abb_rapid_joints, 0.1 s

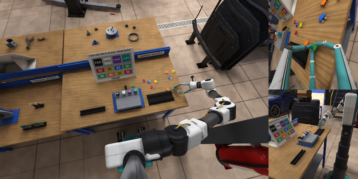R joints 47 74 -99 54 -8 65 -132, 469 -506 26, 31 70 -65, -25 -59 -76, 19, tips 0 -9 196, 19 5 198, -18 5 198. Torso joints 498. Base. Camera 34 -25 1140, 40 -7 -91, -18 -98 -1
MoveAbsJ [47.4,73.9,-99.3,54.2,-8.1,64.9,-132.1], vmax, fine, tool0;
g_MoveTo 18.6;
Set_thumb [0.0,-8.9,195.8];
Set_index [18.5,5.4,198.1];
Set_middle [-18.3,4.9,198.1];
Set_torso [498.0];
Set_base [0.0,0.0,0.0];

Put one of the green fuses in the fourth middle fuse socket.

MoveAbsJ [50.8,76.8,-100.1,57.9,-10.3,64.6,-129.5], vmax, fine, tool0;
g_MoveTo 3.5;
Set_thumb [0.0,-8.3,195.5];
Set_index [3.5,2.3,193.8];
Set_middle [-3.2,2.0,193.7];
Set_torso [498.9];
